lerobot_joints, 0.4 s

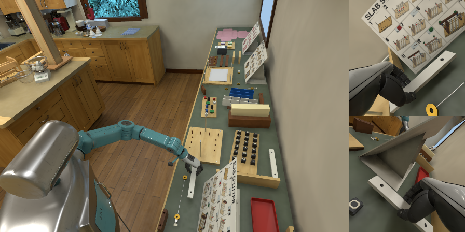R joints 52 43 -26 45 84 -77 -74, 546 -433 917, 0 0 -100, 57 82 0, 22, tips 15 26 124, 20 63 126, 5 63 125. L joints 68 33 -78 78 59 -47 16, 587 142 915, 0 0 -100, -84 54 0, 22, tips 15 -28 124, 20 -65 125, 4 -65 125. Torso joints 372. Base. Camera 345 -491 1893, 20 75 -63, 94 -33 -9
{"right_j1.pos": 52.1, "right_j2.pos": 43.3, "right_j3.pos": -26.3, "right_j4.pos": 45.4, "right_j5.pos": 83.7, "right_j6.pos": -77.2, "right_j7.pos": -74.4, "right_grip.pos": 23, "right_thumb_x.pos": 15.1, "right_thumb_y.pos": 26.0, "right_thumb_z.pos": 124.4, "right_index_x.pos": 20.3, "right_index_y.pos": 63.0, "right_index_z.pos": 125.5, "right_middle_x.pos": 4.7, "right_middle_y.pos": 63.3, "right_middle_z.pos": 125.2, "left_j1.pos": 68.0, "left_j2.pos": 33.3, "left_j3.pos": -78.0, "left_j4.pos": 78.5, "left_j5.pos": 59.4, "left_j6.pos": -46.7, "left_j7.pos": 15.8, "left_grip.pos": 23, "left_thumb_x.pos": 15.3, "left_thumb_y.pos": -28.3, "left_thumb_z.pos": 124.1, "left_index_x.pos": 20.1, "left_index_y.pos": -65.4, "left_index_z.pos": 125.3, "left_middle_x.pos": 3.7, "left_middle_y.pos": -65.5, "left_middle_z.pos": 124.9, "t1.pos": 371.6, "forward.pos": 0.0, "left.pos": 0.0, "turn_left.pos": 0.0}

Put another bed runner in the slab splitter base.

{"right_j1.pos": 43.5, "right_j2.pos": 54.9, "right_j3.pos": -23.2, "right_j4.pos": 65.7, "right_j5.pos": 90.2, "right_j6.pos": -79.5, "right_j7.pos": -64.0, "right_grip.pos": 8, "right_thumb_x.pos": 17.3, "right_thumb_y.pos": 52.2, "right_thumb_z.pos": 115.3, "right_index_x.pos": 19.8, "right_index_y.pos": 45.3, "right_index_z.pos": 119.3, "right_middle_x.pos": 4.9, "right_middle_y.pos": 53.5, "right_middle_z.pos": 121.4, "left_j1.pos": 71.5, "left_j2.pos": 35.7, "left_j3.pos": -76.5, "left_j4.pos": 85.9, "left_j5.pos": 61.4, "left_j6.pos": -52.4, "left_j7.pos": 16.7, "left_grip.pos": 8, "left_thumb_x.pos": 18.3, "left_thumb_y.pos": -54.3, "left_thumb_z.pos": 114.4, "left_index_x.pos": 20.1, "left_index_y.pos": -47.6, "left_index_z.pos": 119.0, "left_middle_x.pos": 4.1, "left_middle_y.pos": -56.6, "left_middle_z.pos": 121.8, "t1.pos": 370.7, "forward.pos": -0.2, "left.pos": 0.1, "turn_left.pos": 0.0}
